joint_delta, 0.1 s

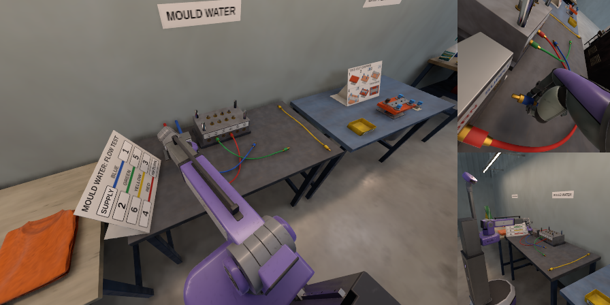R joints 0 85 122 -29 -89 110, 663 -88 68, 14 10 -98, -28 -95 -14, 11, tips 13 34 122, 24 59 122, 6 60 122, -7 29 65, -17 30 61. Torso joints 710. Base. Camera 19 124 808, 53 -40 -75, -60 -80 0

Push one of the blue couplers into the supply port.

R501501524503470532489t506527488i497488496m499487494r499500497l502501502 B500500500
